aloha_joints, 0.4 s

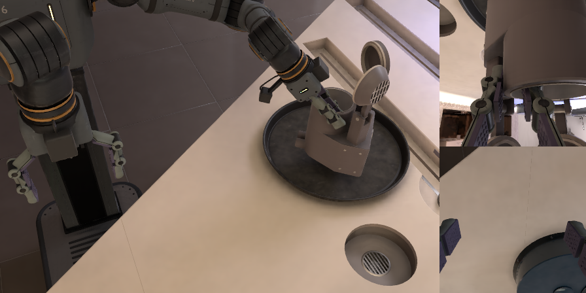R joints 106 -23 11 7 -115 25, 610 26 324, 0 0 -100, 0 100 0, 106. L joints 16 68 110 34 -102 71, 497 548 181, 31 57 -76, -89 46 -2, 16. Torso joints 719. Camera 1083 54 848, -64 26 -72, 37 93 0
[0.277, 1.186, 1.926, 0.586, -1.773, 1.234, 0.15, 1.842, -0.395, 0.193, 0.115, -2.010, 0.431, 1.00, 0.719]

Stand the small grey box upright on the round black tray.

[0.170, 1.269, 1.868, 0.596, -1.746, 1.410, 0.00, 1.827, -0.394, 0.220, 0.109, -2.025, 0.431, 1.00, 0.720]
